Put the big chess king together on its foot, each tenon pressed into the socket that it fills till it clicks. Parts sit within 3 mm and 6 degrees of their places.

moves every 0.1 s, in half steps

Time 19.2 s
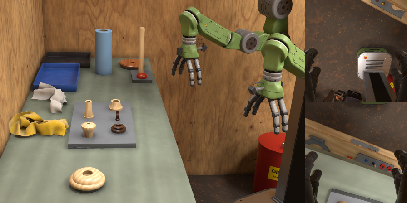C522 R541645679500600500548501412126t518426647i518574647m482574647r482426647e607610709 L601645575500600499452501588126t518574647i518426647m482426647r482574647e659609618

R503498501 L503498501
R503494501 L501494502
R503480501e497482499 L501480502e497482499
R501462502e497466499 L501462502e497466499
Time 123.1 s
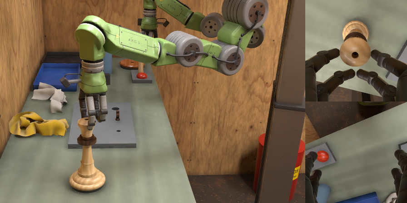C522 R500627724500600501476501403126t518426647i518574647m482574647r482426647e569592702 L463628527500600500461500592052t518532647i518464647m482491640r482509641e527583566

Lt500509500i500490499m500475505r500525505
Lt500506500i500494499m500476505r500524505
Lt500501500i500500499m500484503r500516503
Lt500498500i500503500r500508501
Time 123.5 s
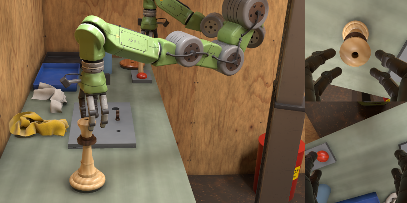C522 R500627724500600501476501403126t518426647i518574647m482574647r482426647e569592702 L463628527500600500461500592066t518539647i518458646m482465646r482535646e527583566

L503494501i500505500m500496501
L503488501r500502500
L503478501
L503470503m500499500r500501500
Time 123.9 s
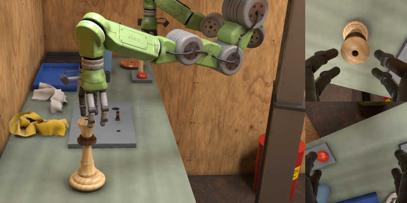C522 R500627724500600501476501403126t518426647i518574647m482574647r482426647e569592702 L463626527500600500461500592060t518538647i518462646m482463647r482537646e527581565

L506468513
L506472528
L511482548500504500500e511500524
L515492561500506500500e517506532
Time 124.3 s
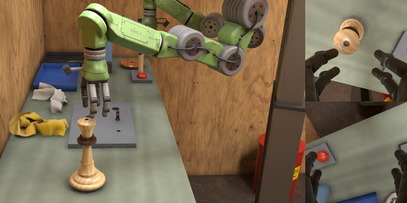C522 R500627724500600501476501403126t518426647i518574647m482574647r482426647e569592702 L464621534499600499462500593060t518538647i518462646m482462647r482538646e529579568

L515502572500508500500e519510537
L514510579502508499500e521512541
L515518587501510497500e523518542
Re498498501 L517520596501510497500e527522545
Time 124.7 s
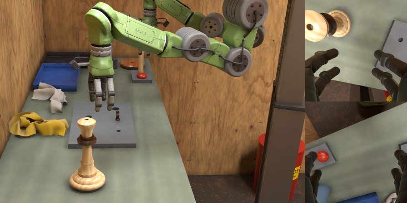C522 R500627724500600501476501403126t518426647i518574647m482574647r482426647e569592702 L466623548499600499467501595060t518538647i518462646m482462647r482538646e534582577

L519522599502510499500e527528545
L519524601502510499500e528530542
Re498500501 L519526601502510499500e523536542
L516526603502510499500e522530538
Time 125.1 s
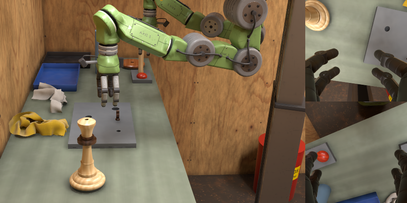C522 R500627724500600501476501403126t518426647i518574647m482574647r482426647e569592702 L469628571499600499475501597060t518538647i518462646m482462647r482538646e540589586

L516530603502512499500e521526537
Re498500501 L517534600502512499500e517532534
L518534597502510499500e515532533
L515534596502510499500e513526529
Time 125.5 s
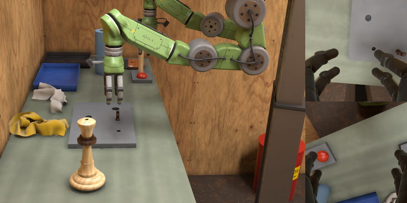C522 R500627724500600501476501403126t518426647i518574647m482574647r482426647e569592702 L472635592499600499483500598060t518538647i518462646m482462647r482538646e545595594

L514534595502510499500e511522528
L515536592500510500500e510522526
Re498500501 L515540592500508500500e510522526
L514542590502506499500
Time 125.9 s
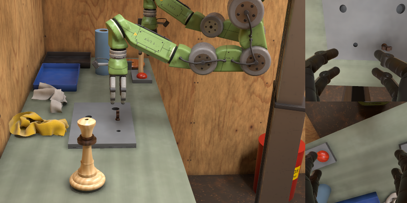C522 R500627724500600501476501403126t518426647i518574647m482574647r482426647e569592702 L474643611500600499489501599060t518538647i518462646m482462647r482538646e548600600

L515542587
L517542582
L515542572
L512544560e503510516
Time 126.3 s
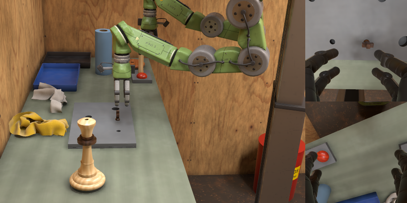C522 R500627724500600501476501403126t518426647i518574647m482574647r482426647e569592702 L477652627500600499490501599060t518538647i518462646m482462647r482538646e549603604

L509546549
L506546537
L503544521
L503540507
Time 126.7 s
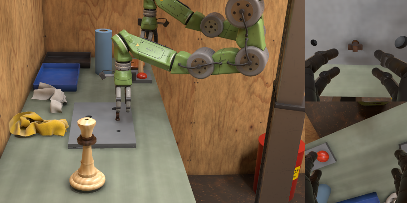C522 R500628725500600501476501403126t518426647i518574647m482574647r482426647e569592702 L478661634501600499490501599060t518538647i518462646m482462647r482538646e549606607

L503532501
L502524499
L502512499
L502506499
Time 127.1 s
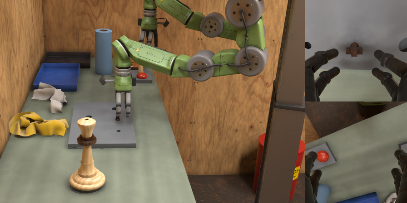C522 R500627724500600501476501403126t518426647i518574647m482574647r482426647e569592702 L478666634500600500490500599060t518538647i518462646m482462647r482538646e549608607

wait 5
L501500497
hold
hold
hold
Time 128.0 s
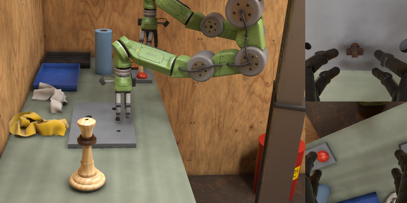C522 R500627724500600501476501403126t518426647i518574647m482574647r482426647e569592702 L478667634500600500490500599060t518538647i518462646m482462647r482538646e549609606

L503504497t500494500i500506500m500506500r500495500
L502510495t500489500i500511500m500511500r500489500
L502510495t500488500i500512500m500512500r500488500
L501506497t500488500i500512500m500512500r500488500
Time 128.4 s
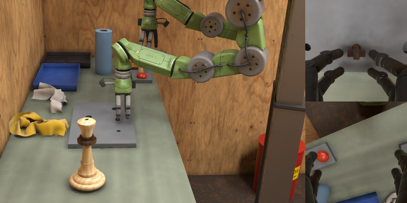C522 R500627724500600501476501403126t518426647i518574647m482574647r482426647e569592702 L478669633500600500490500599039t518527647i518472646m482472647r482528647e549609606

Lt500488500i500512500m500512500r500488500
L502500499t500499500i500502500m500502500r500498500
Lt500496498i500506498m500507498r500494498
Lt500493497i500511496m500510496r500491497
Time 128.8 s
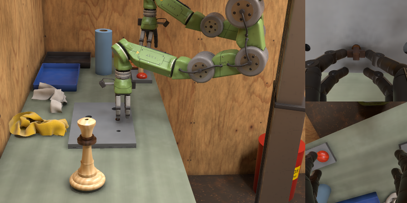C522 R500627724500600501476501403126t518426647i518574647m482574647r482426647e569592702 L478669633500600500490500599028t518522647i518477646m482479647r482521646e550610606

Lt500490497i500513496m500513496r500488496
Lm500509497
Lt500490497i500513496m500505498r500494498
hold
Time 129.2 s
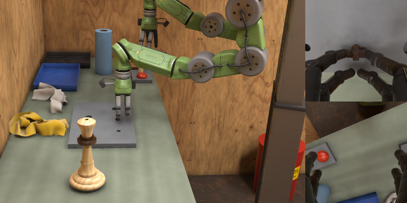C522 R500627724500600501476501403126t518426647i518574647m482574647r482426647e569592702 L478669633500600500490500599025t518520646i518479646m482491642r482510642e550610606

Li500514496m500501500
hold
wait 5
L502496499
L500494500
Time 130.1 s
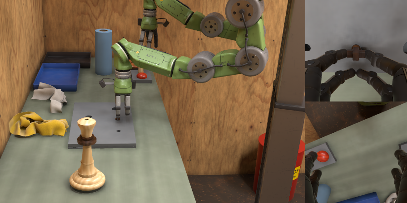C522 R500627724500600501476501403126t518426647i518574647m482574647r482426647e569592702 L478669633500600500490500599025t518520646i518479646m482492642r482508642e550610606

L502494499
L502494499
hold
hold
hold
